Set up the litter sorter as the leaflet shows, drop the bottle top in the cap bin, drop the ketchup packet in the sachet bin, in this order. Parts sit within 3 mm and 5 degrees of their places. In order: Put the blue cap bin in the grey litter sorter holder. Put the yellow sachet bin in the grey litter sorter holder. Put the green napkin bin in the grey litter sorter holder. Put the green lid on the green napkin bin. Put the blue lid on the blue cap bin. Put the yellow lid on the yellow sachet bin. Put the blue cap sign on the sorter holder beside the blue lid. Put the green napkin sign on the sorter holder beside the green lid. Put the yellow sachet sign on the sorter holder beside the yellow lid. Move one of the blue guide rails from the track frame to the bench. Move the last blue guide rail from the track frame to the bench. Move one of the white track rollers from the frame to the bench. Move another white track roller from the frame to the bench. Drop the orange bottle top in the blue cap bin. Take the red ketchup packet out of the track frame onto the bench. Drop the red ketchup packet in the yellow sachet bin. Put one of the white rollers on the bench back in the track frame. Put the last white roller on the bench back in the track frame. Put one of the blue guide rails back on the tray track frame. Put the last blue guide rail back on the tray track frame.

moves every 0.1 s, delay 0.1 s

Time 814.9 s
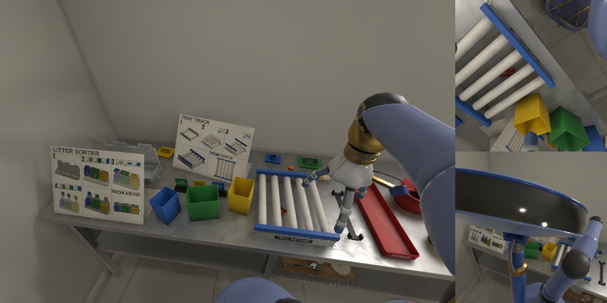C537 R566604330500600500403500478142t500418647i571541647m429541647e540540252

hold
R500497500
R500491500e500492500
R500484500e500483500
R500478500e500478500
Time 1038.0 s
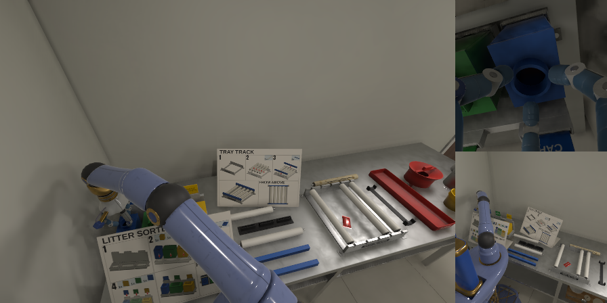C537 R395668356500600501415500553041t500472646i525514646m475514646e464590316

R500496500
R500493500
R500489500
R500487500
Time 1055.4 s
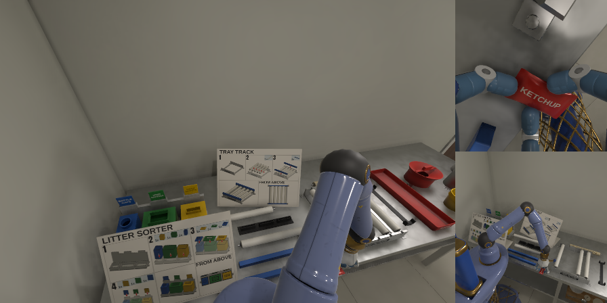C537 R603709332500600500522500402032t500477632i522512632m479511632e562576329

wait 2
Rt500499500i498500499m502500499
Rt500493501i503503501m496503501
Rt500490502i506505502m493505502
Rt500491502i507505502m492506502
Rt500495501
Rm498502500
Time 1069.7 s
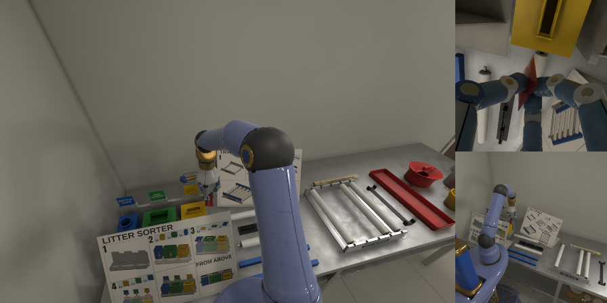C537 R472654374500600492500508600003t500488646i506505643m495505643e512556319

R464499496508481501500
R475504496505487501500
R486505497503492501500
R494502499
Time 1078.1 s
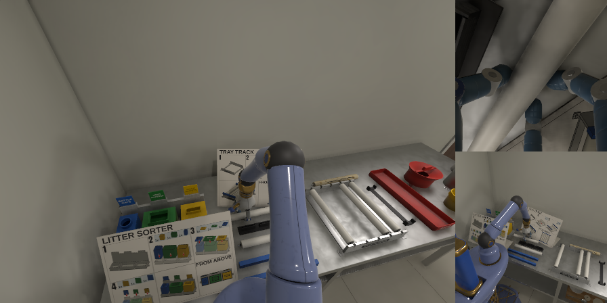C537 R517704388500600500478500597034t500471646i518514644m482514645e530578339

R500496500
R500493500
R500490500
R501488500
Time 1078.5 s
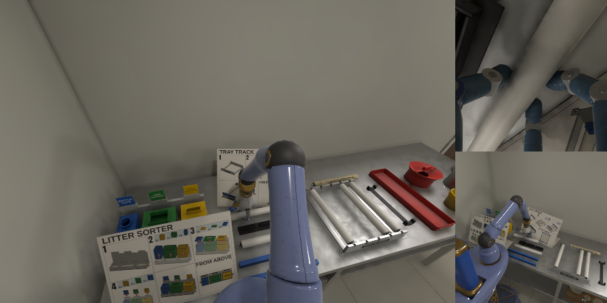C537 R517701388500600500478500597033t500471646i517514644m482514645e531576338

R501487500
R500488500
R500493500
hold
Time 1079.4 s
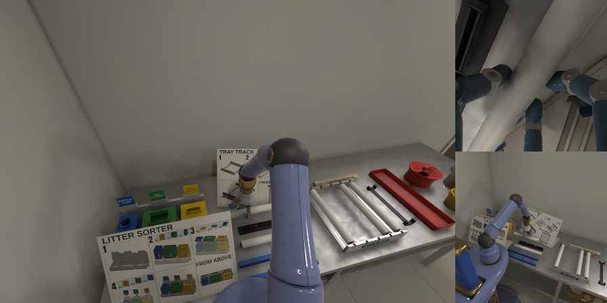C537 R517697387500600500478500598033t500471646i517514644m482514645e531572335

R514476484500515500500
R522475476500523500500
R526479472499527500500
R527483472499528500500
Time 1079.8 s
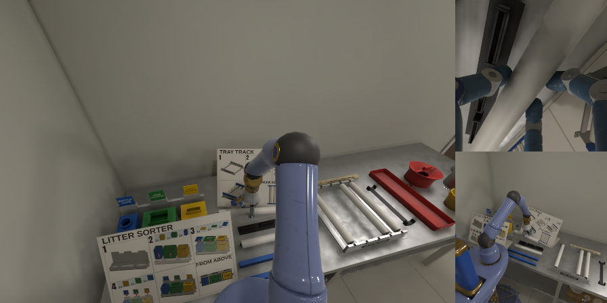C537 R524687380500600501505499600033t500471646i517514644m483514645e533561326

R525485473499527500500
R523486475500525500500
R519489479500521500500
R515492483499516500500
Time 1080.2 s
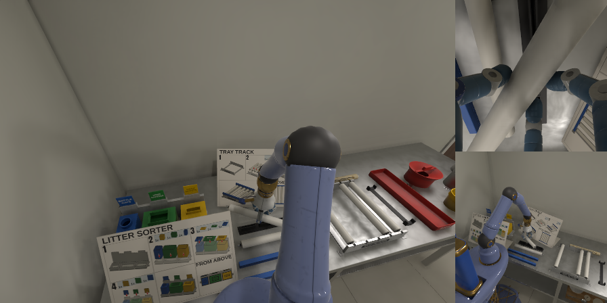C537 R534681368500600501543499590032t500471646i517514644m483514645e534554317

R509495491499509500500
hold
hold
R500500500
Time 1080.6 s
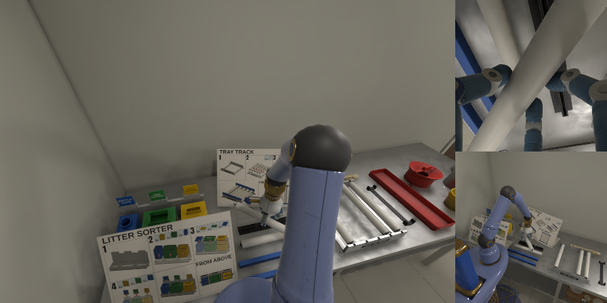C537 R537679365500600500553500585032t500471646i517514644m483514645e535552315

hold
B500496500
B499490500
B498483500
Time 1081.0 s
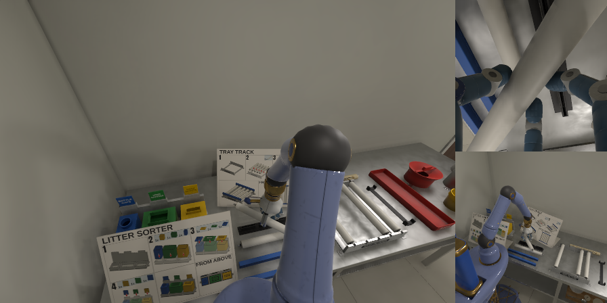C537 R538679365500600500553500585032t500471646i517514644m483514645e536552315

B498476500
R500499500 B497469500
B497463500
B496459500
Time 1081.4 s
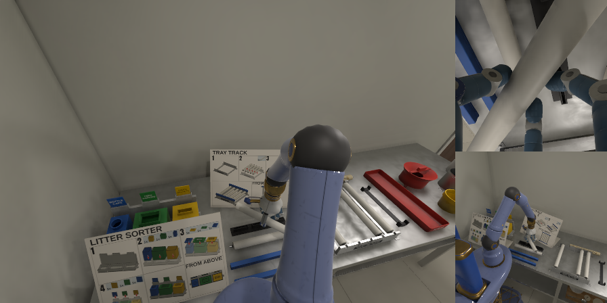C537 R538680365500600500553500585032t500471646i517514644m483514645e537552315

B496455500
B496451500
B495448500
B495446500
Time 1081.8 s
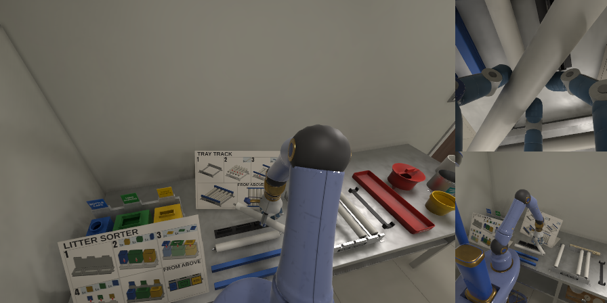C537 R537679365500600500553500585032t500471646i517514644m483514645e538552315

B495446500
B495447500
B496449500
B496452500
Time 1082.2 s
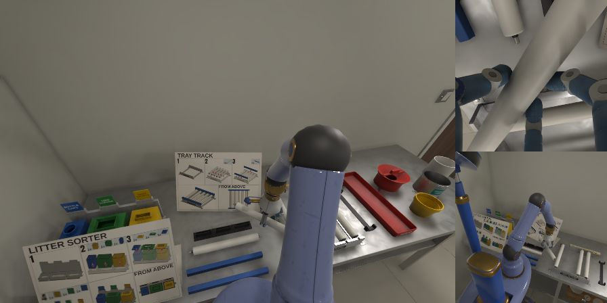C537 R537679365500600500553500585032t500471646i517514644m483514645e537553316

B496456499
B496460499
B497465500
B498471500
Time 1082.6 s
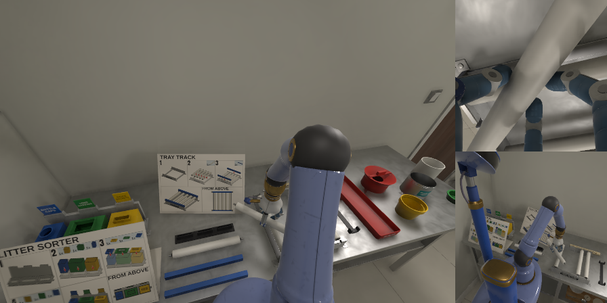C537 R537680365500600500553500585032t500471646i517514644m483514645e536553315

B498478500
B498485500
B499492500
hold
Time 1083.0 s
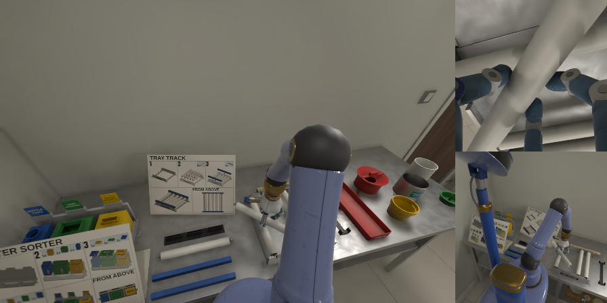C537 R537679365500600500553500585032t500471646i517514644m483514645e535553315

hold
hold
hold
hold
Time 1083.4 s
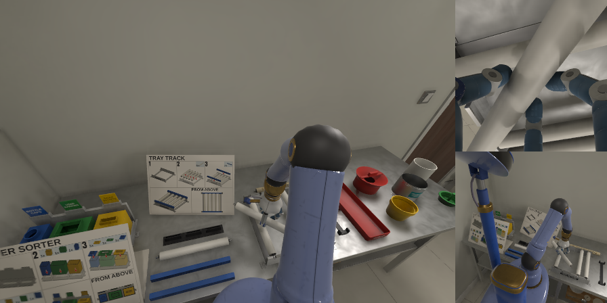C537 R537679365500600500553500585032t500471646i517514644m483514645e534553315

R501499501500501500500
R509500504500508500500
R518501509500515500500
R526502514500523500500
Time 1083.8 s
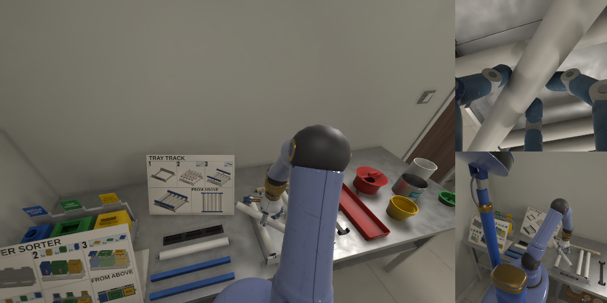C537 R541680367500600500562500578032t500471646i517514644m483514645e536554316

R532502517500529500500
R535503519500531500500
R535506518500530500500
R532511516500527500500
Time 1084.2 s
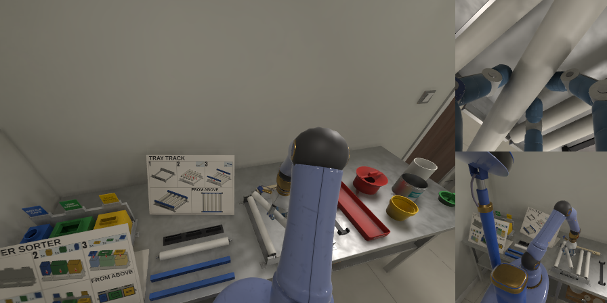C537 R554681374500600500588501548032t500471646i517514644m483514645e539559323

R526516513501522499500
R516517507501513499500
R507515502
R503510500500501500500
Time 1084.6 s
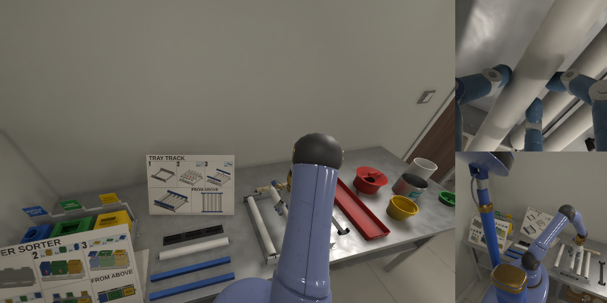C537 R564689378500600500597500523032t500471646i517514644m483513645e542566328

R501504500
hold
R500499500501500499500
hold
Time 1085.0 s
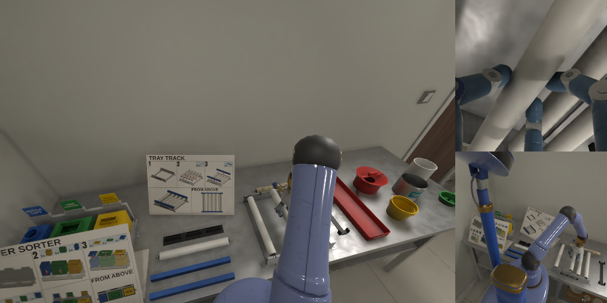C537 R564690378500600500597500523032t500471646i517514644m483513645e543567329

R499499500500500500500
hold
R500500500
R500502500
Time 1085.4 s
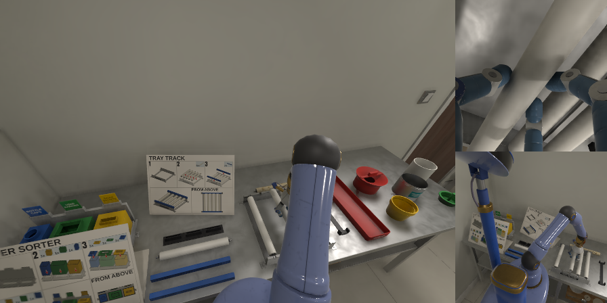C537 R564690378500600500597500522032t500471646i517514644m483513645e543567329

R500504500
R500505500
R500505500
R500504500
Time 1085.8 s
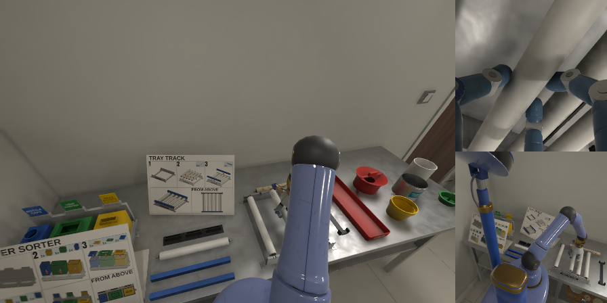C537 R564693378500600500597500522032t500471646i516514644m483513645e543568330

R500504500
R500504499
R500503500
R500503500
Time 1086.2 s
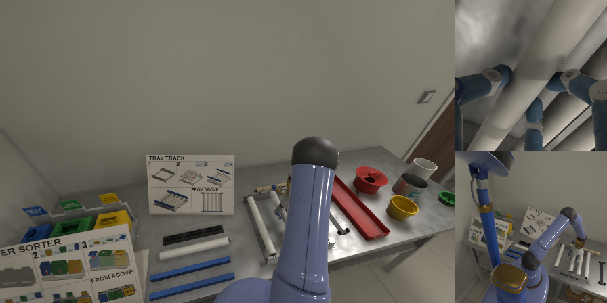C537 R564695378500600500597500522032t500471646i516514644m483513645e543569331

R500504500
R500505500
R500505500
R500504500
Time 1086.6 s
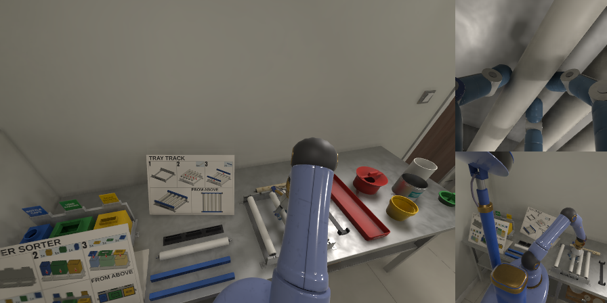C537 R564697378500600500597500522032t500471646i516514644m483514645e544571332

R500503500
R500503500
R500499500
hold
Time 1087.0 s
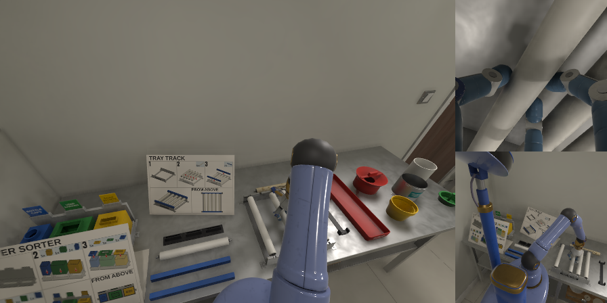C537 R564697379500600500597500522031t500471646i516513644m484513644e544571332

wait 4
R500500500i497495498
Rt500507498i500496499m501496499
Rt500501499i507500501m493500501
Rt500495500i513504502m487504502
Rt500494500i514504502m486504502
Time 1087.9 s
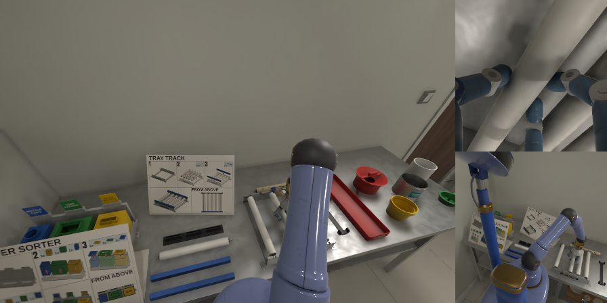C537 R564698379500600500597500522038t500469646i521515645m479515645e544571333

Rt500495500i513504502m487504502
Ri506502501m495502501
Ri501500500
R500499499t500501500i499500500
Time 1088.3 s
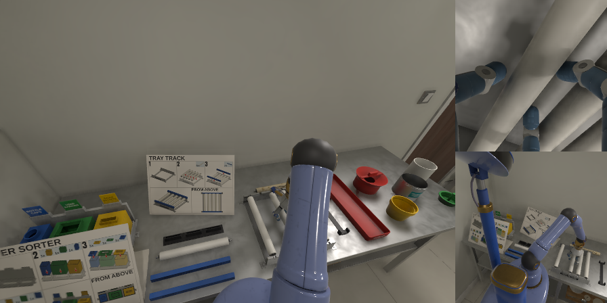C537 R564698379500600500597500522056t500464646i532518646m469518647e544571333

R500498499t500501500
R500495499
R500488500
R499480500
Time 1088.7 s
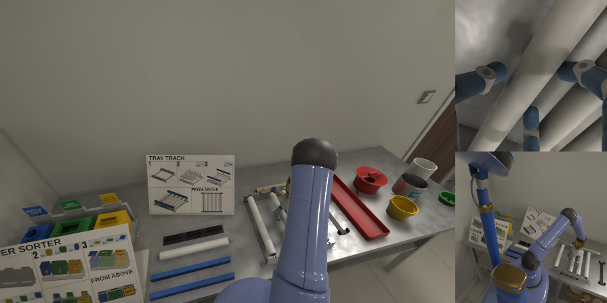C537 R564696378500600500597500522055t500465646i531518646m469518647e543569331

R493475498500497500500
R485474496500492500500t500499500i501500500
R472478492500487500500
R461483488499482500500
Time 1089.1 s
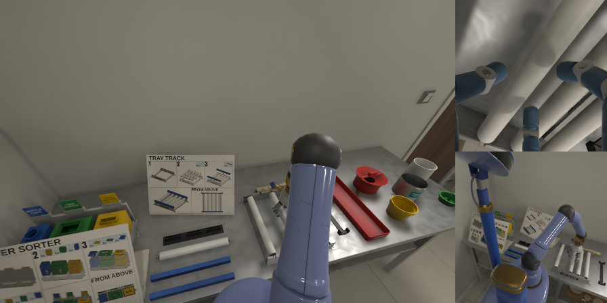C537 R559685377500600501595500530055t500465646i531518646m469518647e539561325

R454490485499479500500
R451496484500478500500
R450498485500478501500
R449499485499478501500
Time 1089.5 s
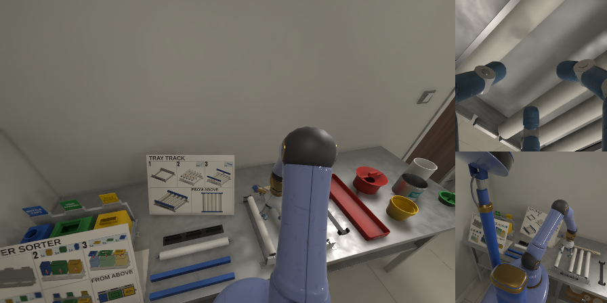C537 R539682371501600501581499558056t500464646i531518646m469518647e530555319

R450500485499478500500
R451502485499478500500
R450504485499478500500
R450505485500478501500
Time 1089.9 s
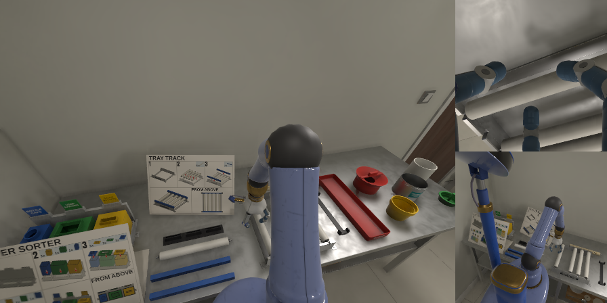C537 R517682364501600500557499582056t500464646i531518646m469518647e521553317

R449505485500478501500
R449505485500478500500
R449506485500478500500
R449506484500478501500
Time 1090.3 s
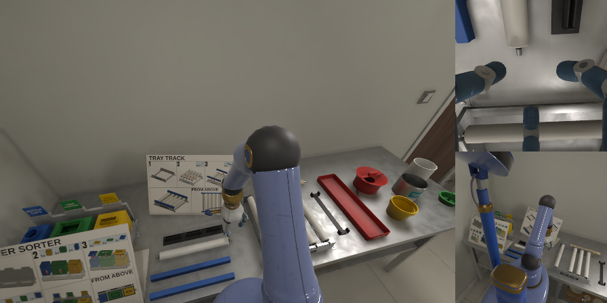C537 R495685358501600501527499596056t500464646i531518646m469518647e511554317

R451506484499478501500e481507503
R452507486499479500500e481509504
R457510488500481500500
R463512488500483501500
